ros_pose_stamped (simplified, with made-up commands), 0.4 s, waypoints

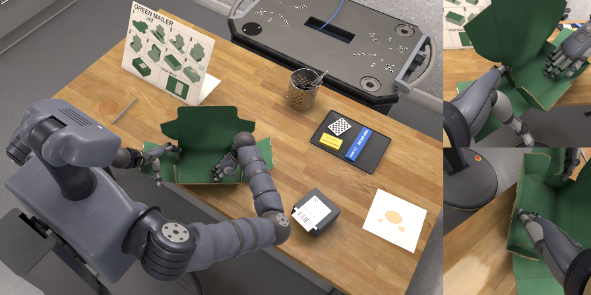R 505 -127 787, 11 -43 -90, -21 87 -44, 29, tips 55 104 74, 27 141 100, 4 155 99, -18 145 97, -40 123 85. L 385 90 804, 11 -55 -83, -96 -27 6, 96, tips 15 36 106, 24 -131 107, 1 -131 108, -13 -131 105, -31 -125 83. Base. Camera -102 -491 2063, 45 32 -83, 59 -81 0
right_pose: {position: {x: 0.5052, y: -0.1267, z: 0.7873}, orientation: {x: -0.118, y: 0.967, z: -0.225, w: 0.030}}
right_gripper: {position: 0.0290}
right_thumb: {thumb_x: 0.0549, thumb_y: 0.1043, thumb_z: 0.0743}
right_index: {index_x: 0.0267, index_y: 0.1411, index_z: 0.1001}
right_middle: {middle_x: 0.0043, middle_y: 0.1553, middle_z: 0.0990}
right_ring: {ring_x: -0.0179, ring_y: 0.1452, ring_z: 0.0972}
right_little: {little_x: -0.0397, little_y: 0.1226, little_z: 0.0849}
left_pose: {position: {x: 0.3849, y: 0.0897, z: 0.8041}, orientation: {x: 0.767, y: -0.571, z: 0.217, w: 0.199}}
left_gripper: {position: 0.0960}
left_thumb: {thumb_x: 0.0147, thumb_y: 0.0361, thumb_z: 0.1065}
left_index: {index_x: 0.0242, index_y: -0.1305, index_z: 0.1066}
left_middle: {middle_x: 0.0008, middle_y: -0.1307, middle_z: 0.1079}
left_ring: {ring_x: -0.0127, ring_y: -0.1306, ring_z: 0.1046}
left_little: {little_x: -0.0307, little_y: -0.1249, little_z: 0.0834}
base: {forward: 0.0000, left: 0.0000, turn_left: 0.000}

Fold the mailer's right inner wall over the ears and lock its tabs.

right_pose: {position: {x: 0.4952, y: -0.1303, z: 0.7826}, orientation: {x: -0.105, y: 0.964, z: -0.241, w: 0.025}}
right_gripper: {position: 0.0243}
right_thumb: {thumb_x: 0.0563, thumb_y: 0.1037, thumb_z: 0.0742}
right_index: {index_x: 0.0267, index_y: 0.1411, index_z: 0.0990}
right_middle: {middle_x: 0.0033, middle_y: 0.1476, middle_z: 0.1081}
right_ring: {ring_x: -0.0182, ring_y: 0.1446, ring_z: 0.0977}
right_little: {little_x: -0.0399, little_y: 0.1231, little_z: 0.0851}
left_pose: {position: {x: 0.3853, y: 0.0892, z: 0.8031}, orientation: {x: 0.766, y: -0.571, z: 0.217, w: 0.201}}
left_thumb: {thumb_x: 0.0149, thumb_y: 0.0364, thumb_z: 0.1063}
left_index: {index_x: 0.0136, index_y: -0.1268, index_z: 0.1086}
left_middle: {middle_x: 0.0104, middle_y: -0.1286, middle_z: 0.1089}
left_ring: {ring_x: -0.0124, ring_y: -0.1309, ring_z: 0.1048}
left_little: {little_x: -0.0313, little_y: -0.1255, little_z: 0.0837}
